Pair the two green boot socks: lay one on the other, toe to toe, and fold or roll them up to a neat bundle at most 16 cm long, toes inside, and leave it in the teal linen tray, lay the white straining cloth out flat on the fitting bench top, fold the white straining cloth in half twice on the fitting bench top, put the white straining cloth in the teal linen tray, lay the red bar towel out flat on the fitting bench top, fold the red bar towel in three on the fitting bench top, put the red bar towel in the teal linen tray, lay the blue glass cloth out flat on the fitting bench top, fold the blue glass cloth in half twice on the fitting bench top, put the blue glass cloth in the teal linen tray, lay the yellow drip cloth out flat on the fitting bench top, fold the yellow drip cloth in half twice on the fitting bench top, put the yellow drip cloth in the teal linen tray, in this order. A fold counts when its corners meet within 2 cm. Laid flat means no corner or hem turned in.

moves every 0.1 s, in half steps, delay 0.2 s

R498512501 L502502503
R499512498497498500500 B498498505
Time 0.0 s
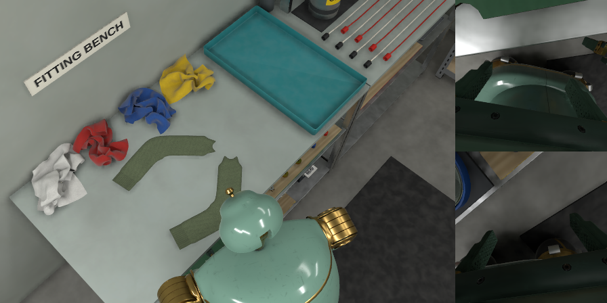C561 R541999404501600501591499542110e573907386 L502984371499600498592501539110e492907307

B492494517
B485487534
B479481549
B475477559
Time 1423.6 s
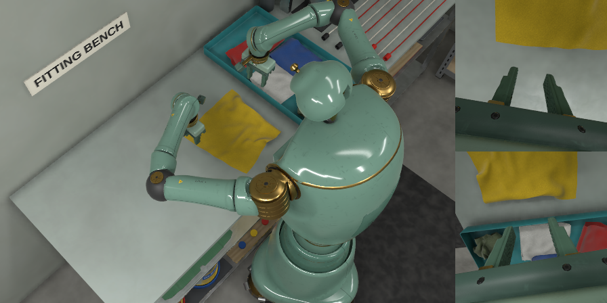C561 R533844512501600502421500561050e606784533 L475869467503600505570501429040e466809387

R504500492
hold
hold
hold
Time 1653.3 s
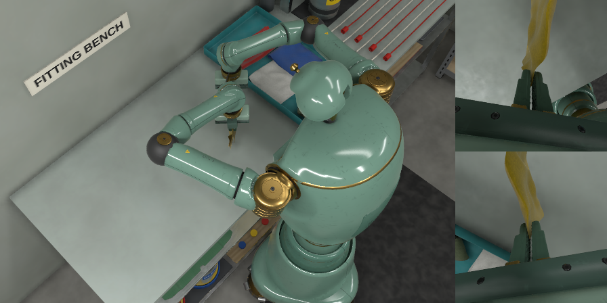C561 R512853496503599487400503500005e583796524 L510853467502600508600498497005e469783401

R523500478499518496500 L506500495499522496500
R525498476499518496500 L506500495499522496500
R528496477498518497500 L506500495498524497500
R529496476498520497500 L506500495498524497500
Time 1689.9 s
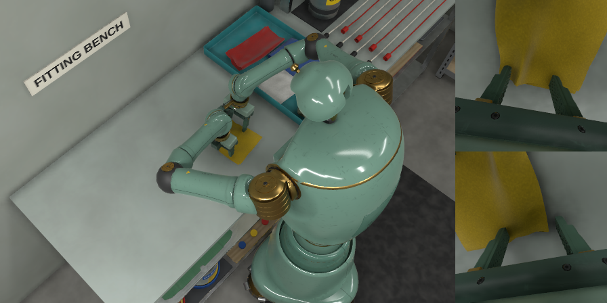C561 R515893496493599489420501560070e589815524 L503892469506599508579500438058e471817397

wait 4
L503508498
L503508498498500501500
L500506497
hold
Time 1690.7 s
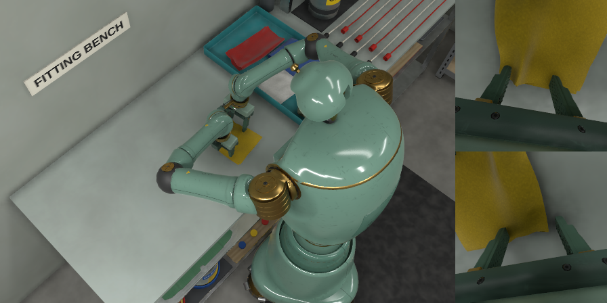C561 R515893496493599489420501560070e589815524 L503893469505600509578502438058e471817397

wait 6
L502506496501500502500
hold
L503508498
L503506498498500501500
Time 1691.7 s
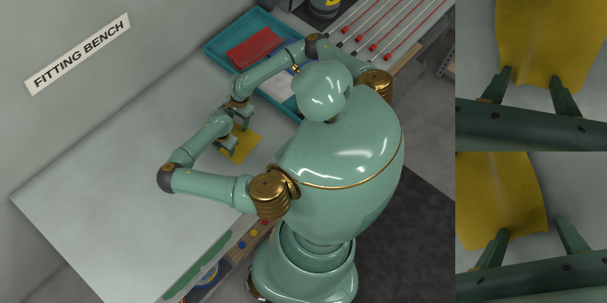C561 R515893496493599489420501560070e589815524 L503893469504599510578503438058e471817397

L502506496
hold
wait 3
L503508498498500501504
L502508499
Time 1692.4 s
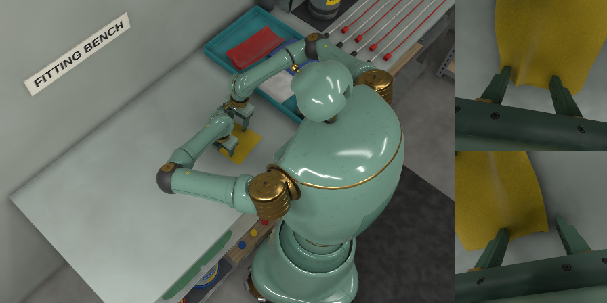C561 R515893496493599489420501560070e589815524 L503893469503599510578504438058e471817397

L499506498497500500504
L499506498
L499506498498500501503
L499506498
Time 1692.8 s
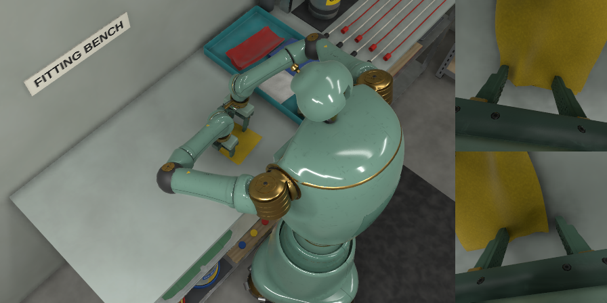C561 R515893496493599489420501560070e589815524 L503893469503599510579503438065e471817397

L498506501500500500504
L498506501
L499506498
hold
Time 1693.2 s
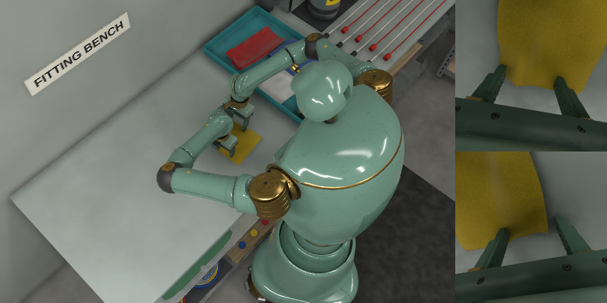C561 R515893496493599489420501560070e589815524 L502893470503599510579503438072e471817397

hold
hold
R503494490
R503486490
R503478490500498500500
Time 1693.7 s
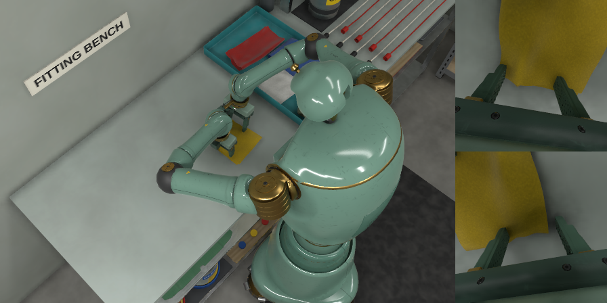C561 R515893496493599489420501560070e589815524 L502893470504599510579503438072e471817397

R503474490500500500497
R497474492499500498500
R492476493498500497497
R491484492496500498500
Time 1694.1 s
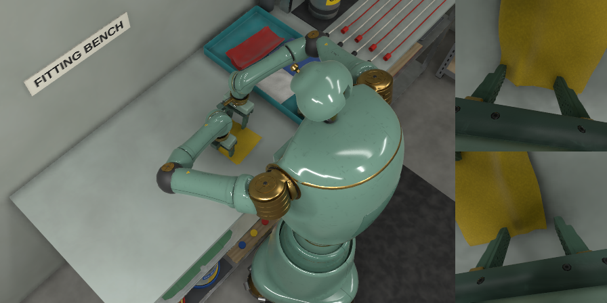C561 R514889497493599489421501561067e589813525 L502893470504599510579503438072e471817397

R492494489497500500497
R499504486
R504510482500496500497
hold
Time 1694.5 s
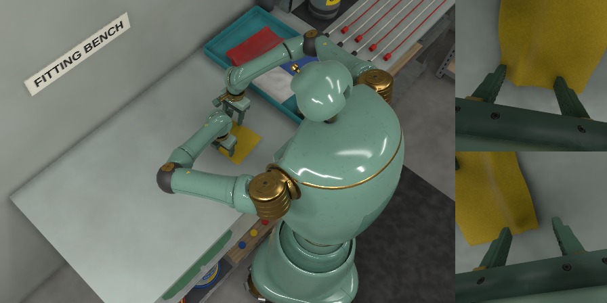C561 R511887498494599487423504564061e587811524 L502893470504599510579503438072e471817397

R506500481500494500497
hold
R506498481498496501497
hold
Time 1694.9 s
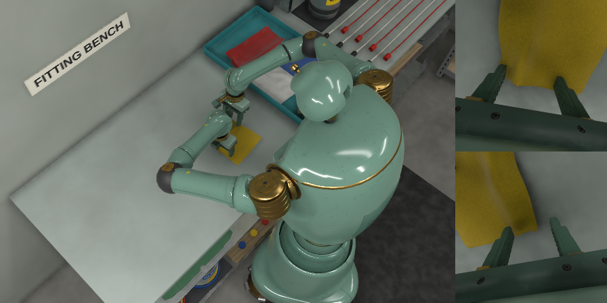C561 R511888498495599488423504563055e586812523 L502893470504599510579503438072e471817397

R507496482500494500497
R507496482500494500500
R507496480500494500497
R506498481
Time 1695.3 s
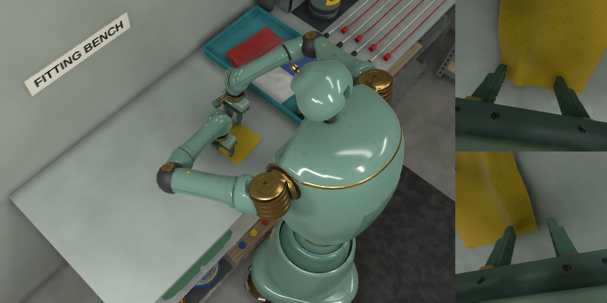C561 R511888499495599488423504564049e586812523 L502893470504599510579503438072e471817397

R502504483498496501503
R502510483
R505512484
R505510484
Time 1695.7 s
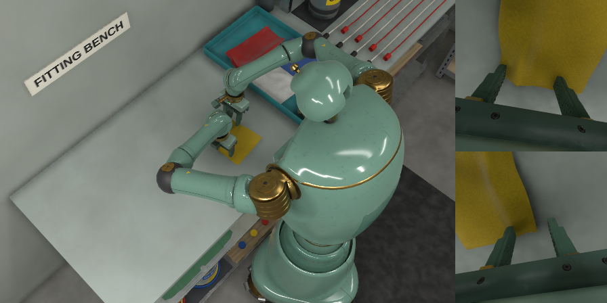C561 R511890499495599487423504564049e586813523 L502893470504599510579503438072e471817397

R506510481
R506510478
R506508478
R506504478
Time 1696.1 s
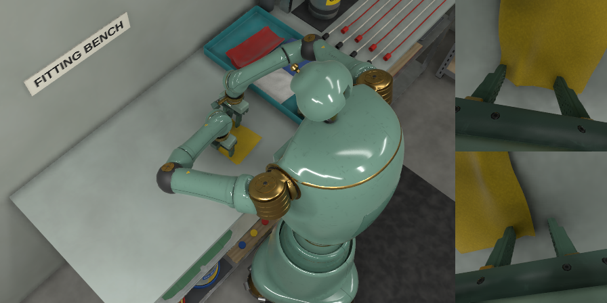C561 R511893499495599487423504564049e586815522 L502893470504599510579503438072e471817397

R506504478498492501500
R507502480
R507500480
R507498480
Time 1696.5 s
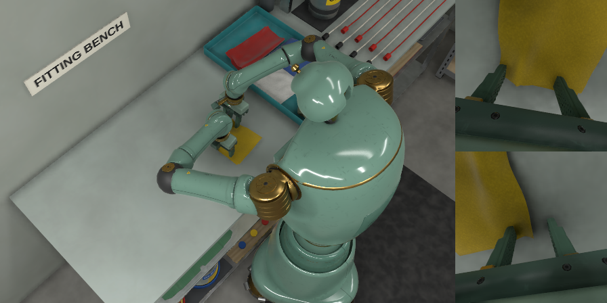C561 R510893499494599488424503564047e586815522 L502893470503599510579504438072e471817397

hold
hold
R508498477500494500500
R506496478502494503500
R507496480505494506497
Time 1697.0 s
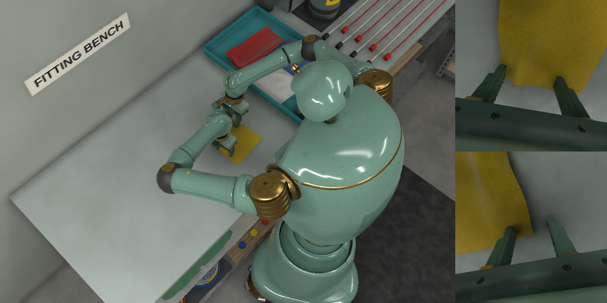C561 R511893499494599487423504564048e586815522 L502893470504599510579503438072e471817397

R507496480505494506500
R508496481504496505497
R508498481502496503500
R508498481502496503497
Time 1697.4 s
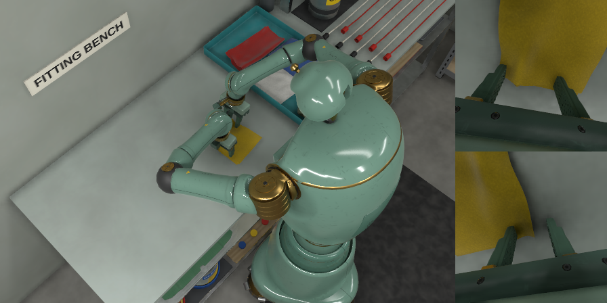C561 R511893499491599490423499564045e587815523 L502893470504599510579503438072e471817397

R510500483
R508500484501498502497
R508500484501498502500
R508500484502496503497
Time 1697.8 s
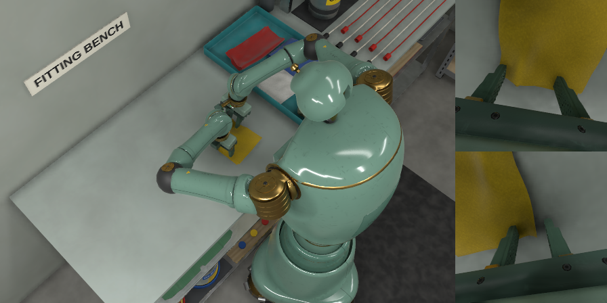C561 R511893498489599492423497564039e588815523 L502893470504599510579503438072e471817397

R509500486
R509500488501498502497
R509502488
R508502487502498503497
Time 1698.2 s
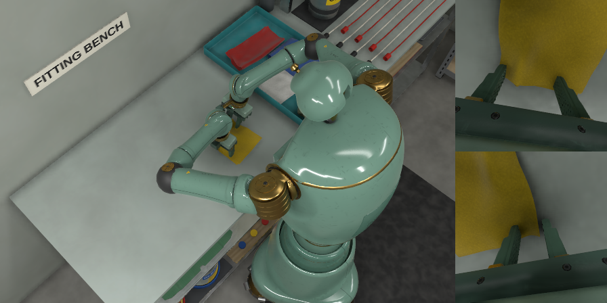C561 R512893498488599494423495563033e589815524 L502893470504599510579503438072e471817397

R507500490506498508500
R505500494511500512497
R505502496514500515500
R503502498514500515500
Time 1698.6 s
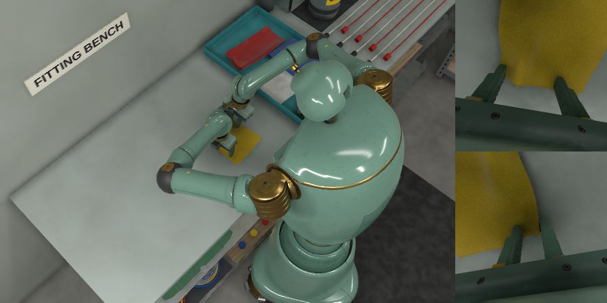C561 R513893497485599496423491563027e590815524 L502893470504599510579503438072e471817397

R503504498512500513500
R503504498512500513500
R505504496512500513500
R505504496514500515500
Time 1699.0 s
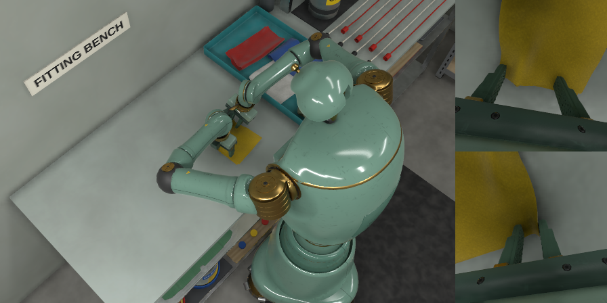C561 R513892497474597504425477562024e593816525 L502893470503599510579503438072e471817397

R503506498514500515500
R503506498512500513500
hold
R505508496
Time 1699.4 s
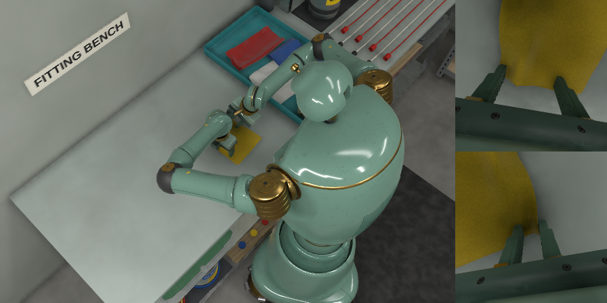C561 R513891497464592513429464560024e596818526 L502893470504599510579503438072e471817397

R505508496502500499500
hold
hold
R505508496502500499497
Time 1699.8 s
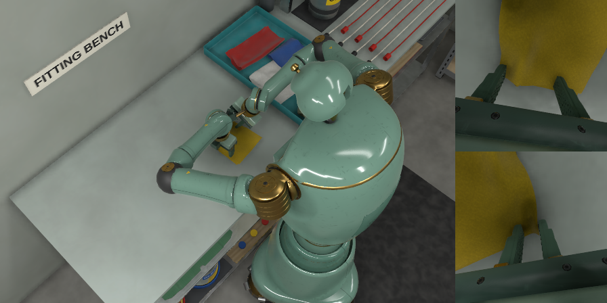C561 R513891497461591516430459559024e596819526 L502893470504599510579503438072e471817397

R506508495
R506508495499500498497
R508508494499500498500
R508506494500500497497
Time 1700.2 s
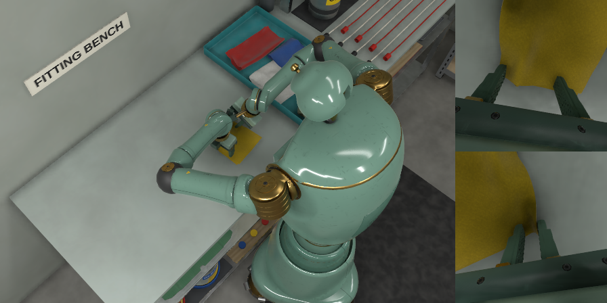C561 R513891497461590516430459558020e596820526 L502893470504599510579503438072e471817397

R508508494497500492500
R507508492493500490497
R505508494490500487493
R505506496488500484500
